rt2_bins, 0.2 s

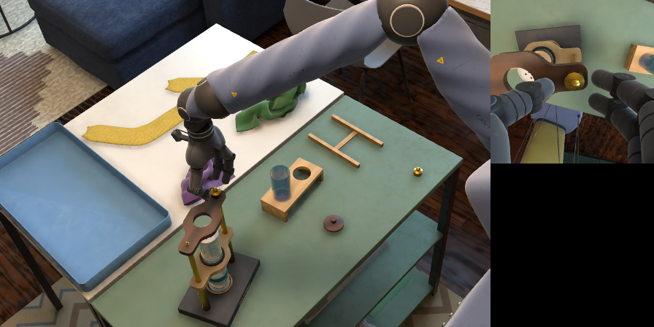R 763 195 358, 0 0 -100, 39 -92 0, 41, tips 0 -32 176, 15 31 178, -15 31 178. Camera -234 614 1576, 60 -31 -73, -56 -82 -11

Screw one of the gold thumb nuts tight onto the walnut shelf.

0 127 128 124 128 128 152 186 128 128 128 128 128 128 128 128 128
